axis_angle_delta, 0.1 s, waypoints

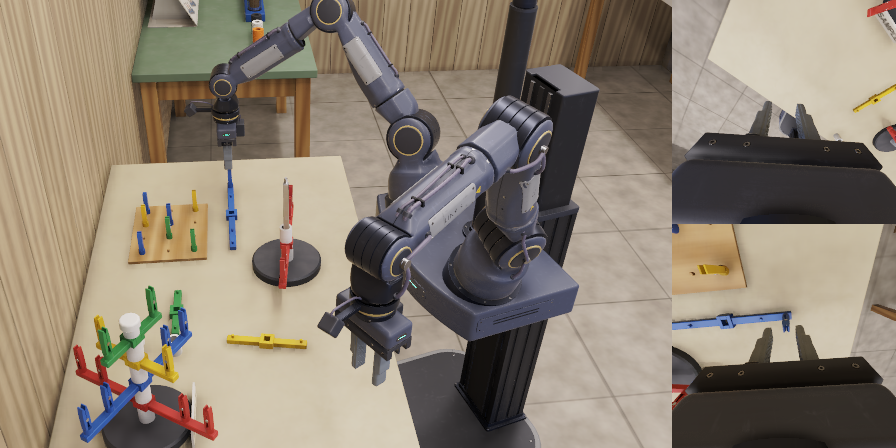R 435 -494 96, 1 -1 -100, -25 -97 0, 33. L 467 437 272, 0 0 -100, 31 -95 0, 34. Base. Camera 818 1098 1071, -32 -74 -59, -92 38 3

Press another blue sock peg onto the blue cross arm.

right position: 2.4 1.3 1.0; rotation: 0.23 0.81 0.54 0.8
left position: 0.0 0.0 0.0; rotation: 0.06 -0.07 -1.00 0.5
base: 0.0 0.0 0.0
